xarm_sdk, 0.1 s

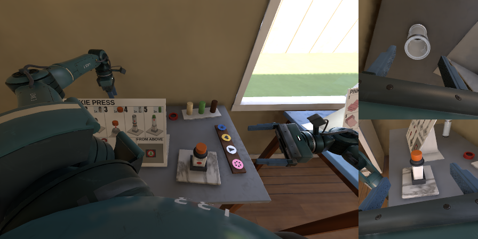R 448 46 203, -52 81 -28, 80 57 17, 110. L 286 735 160, 0 0 -100, -50 -86 0, 78. Base. Head 43 42. Camera 91 57 538, 54 51 -67, 68 -73 0
right.set_servo_cartesian([448.2, 45.7, 202.6, 148.0, -71.0, 155.9])
right.set_gripper_position(850)
left.set_servo_cartesian([286.0, 734.5, 160.0, -180.0, 0.3, -30.3])
left.set_gripper_position(605)
base.move(0.0, 0.0, 0.0)
head.move(42.9, 42.1)

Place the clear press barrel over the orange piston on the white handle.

right.set_servo_cartesian([441.8, 63.9, 193.8, 165.0, -71.2, 141.3])
left.set_servo_cartesian([285.8, 734.5, 159.8, -180.0, 0.3, -30.3])
base.move(0.0, -0.1, 0.0)
head.move(42.8, 42.1)
